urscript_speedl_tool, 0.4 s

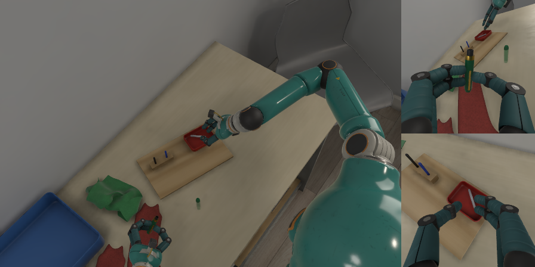R -27 1175 753, -61 75 27, 34 -6 94, 22, tips 0 -20 146, 12 19 146, -12 19 147. L -185 1119 404, 5 34 94, 90 40 -19, 7, tips 0 14 129, 12 -11 130, -12 -11 130. Base. Camera 2010, -3 84 54, 100 4 0

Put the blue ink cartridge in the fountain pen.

speedl(in_tool([0.127, -0.088, 0.020, 0.01, -0.62, 0.01]), a=5) # right
rq_move(224) # right
set_thumb([0.000, 0.016, -0.005]) # right
set_index([0.000, -0.010, -0.002]) # right
set_middle([0.000, -0.009, -0.002]) # right
speedl(in_tool([0.000, 0.000, 0.000, 0.00, 0.00, 0.00]), a=5) # left
rq_move(255) # left
set_thumb([0.000, 0.000, 0.000]) # left
set_index([0.000, 0.000, 0.000]) # left
set_middle([0.000, 0.000, 0.000]) # left
set_base([0.000, 0.000, 0.000])
